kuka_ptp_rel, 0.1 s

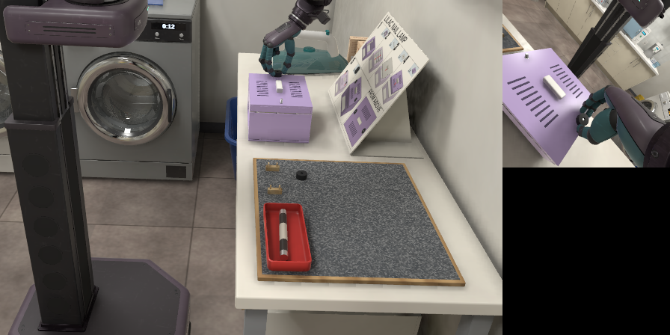R joints -10 84 46 53 144 -92 29, 491 253 126, 0 -1 -100, -95 -31 0, 22, tips 14 25 124, 23 62 125, 5 61 125, -10 43 56, -22 41 51. Torso joints 878. Base. Camera 369 -1260 685, 4 86 -50, 100 -1 5

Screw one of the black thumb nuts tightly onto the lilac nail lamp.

PTP_REL {A1 -1.70, A2 -0.67, A3 -0.55, A4 0.99, A5 -3.86, A6 -1.09, A7 -6.59}
GRIP(40.9)
SET_thumb({thumb_x 0.5, thumb_y -4.0, thumb_z 0.1})
SET_index({index_x 0.0, index_y 4.2, index_z 0.1})
SET_middle({middle_x 0.0, middle_y 5.1, middle_z 0.0})
SET_ring({ring_x 0.1, ring_y -1.1, ring_z 2.1})
SET_little({little_x 0.1, little_y -2.0, little_z 2.0})
